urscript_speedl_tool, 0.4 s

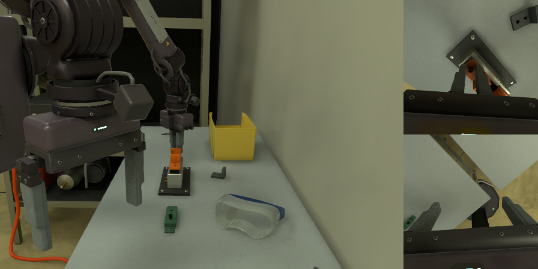R -120 206 347, 0 100 0, -62 0 -78, 110. L -72 371 1029, 1 100 -1, 69 -1 -72, 16. Base. Camera 460, 1 30 95, 100 -2 0

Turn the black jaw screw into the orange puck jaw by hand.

speedl(in_tool([0.000, 0.000, 0.000, 0.00, 0.00, 0.00]), a=5) # right
rq_move(0) # right
speedl(in_tool([0.001, 0.000, 0.000, 0.00, 0.00, -0.58]), a=5) # left
rq_move(218) # left
set_base([0.000, 0.000, 0.000])
